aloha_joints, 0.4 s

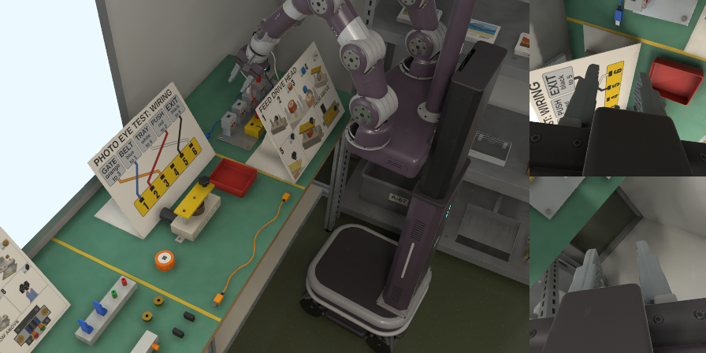R joints 7 26 23 82 -6 28 -66, 568 -259 273, 35 -9 -93, 83 -43 35, 40. L joints -8 23 13 106 -39 21 -45, 516 174 278, 40 17 -90, -92 1 -40, 40. Torso joints 810. Base. Camera -358 1398 1456, 36 -58 -73, -84 -54 1
[-0.142, 0.394, 0.228, 1.849, -0.683, 0.363, -0.794, 0.43, 0.118, 0.457, 0.408, 1.429, -0.097, 0.491, -1.151, 0.42, 0.810, 0.000, 0.000, 0.000]

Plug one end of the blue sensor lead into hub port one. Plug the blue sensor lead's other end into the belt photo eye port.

[-0.144, 0.371, 0.236, 1.869, -0.698, 0.357, -0.776, 0.43, 0.119, 0.432, 0.415, 1.454, -0.098, 0.480, -1.150, 0.42, 0.810, 0.074, -0.014, 0.088]
